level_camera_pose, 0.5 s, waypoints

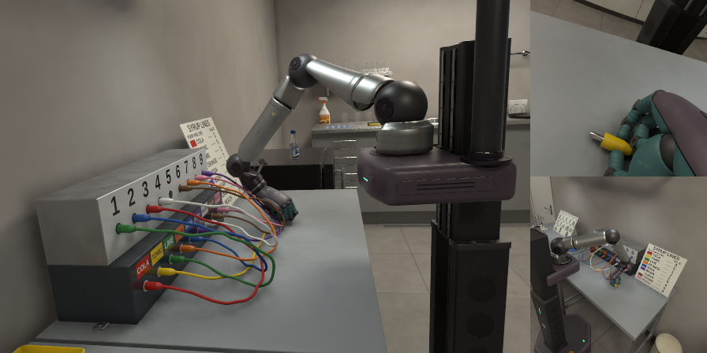R 33 417 1216, 13 96 24, 87 0 -50, 4, tips 18 32 106, 18 59 108, 6 43 74, -10 41 66, -21 39 59. Base. Camera 416, -1 21 98, 100 7 0
R508604554513596524587500450004t500500500i500500500m500500500r500500500l500500500 B500500500

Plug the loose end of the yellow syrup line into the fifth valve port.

R509598554513596524587500450000t502519489i503482489m500500495r500500495l501501495
